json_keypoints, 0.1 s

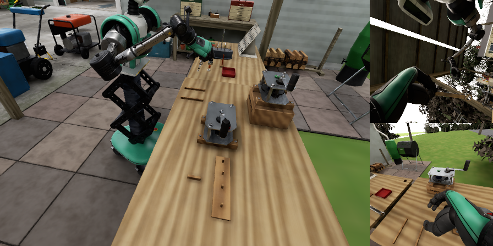R 484 -276 1150, -6 63 -78, 100 2 -6, 34, tips 15 23 124, 24 71 125, 6 72 125, -10 40 66, -22 39 59. L 455 85 1081, 52 -86 -4, 44 31 -84, 0, tips 13 -45 123, 23 -47 123, 6 -57 127, -10 -43 56, -22 -42 51. Base. Camera 547 -1174 1447, -11 78 -62, 98 18 5
{"right": {"points": [491.6, -350.7, 1243.9, 457.6, -276.3, 1152.1, 511.4, -275.1, 1148.9], "thumb": [15.1, 22.6, 124.0], "index": [23.7, 71.4, 125.3], "middle": [6.1, 71.6, 125.1], "ring": [-9.9, 40.0, 65.6], "little": [-21.6, 39.3, 59.1]}, "left": {"points": [393.0, 188.2, 1085.7, 459.3, 88.5, 1072.3, 450.4, 82.4, 1089.2], "thumb": [13.3, -44.7, 122.8], "index": [23.0, -46.9, 122.7], "middle": [5.7, -56.5, 127.3], "ring": [-10.1, -43.0, 55.6], "little": [-21.7, -41.7, 51.1]}, "base": [0.0, 0.0, 0.000]}

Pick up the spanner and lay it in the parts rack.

{"right": {"points": [488.9, -346.3, 1251.3, 448.8, -267.0, 1166.2, 502.8, -263.2, 1161.7], "thumb": [15.1, 22.5, 124.0], "index": [23.7, 71.7, 125.3], "middle": [6.1, 71.9, 125.1], "ring": [-10.1, 40.6, 66.3], "little": [-21.4, 39.3, 59.0]}, "left": {"points": [392.6, 188.3, 1086.0, 458.9, 88.6, 1072.7, 450.1, 82.5, 1089.6], "thumb": [23.4, -60.7, 115.8], "index": [20.7, -40.2, 119.4], "middle": [4.5, -30.6, 109.3], "ring": [-10.4, -42.6, 56.2], "little": [-21.1, -40.8, 51.9]}, "base": [0.1, 0.0, 0.000]}
